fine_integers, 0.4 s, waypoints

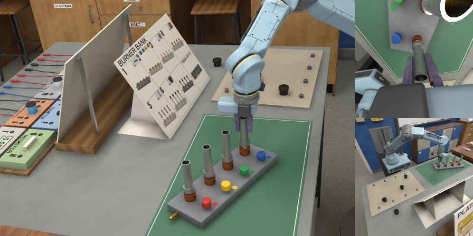R 492 396 114, 0 0 -100, 100 -1 0, 21. Base. Camera 257 1522 860, 31 -80 -52, -95 -30 -11
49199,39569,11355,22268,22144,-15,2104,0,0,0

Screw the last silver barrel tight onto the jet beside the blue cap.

49253,39798,11252,25502,18332,-18,1233,-1,1,-4
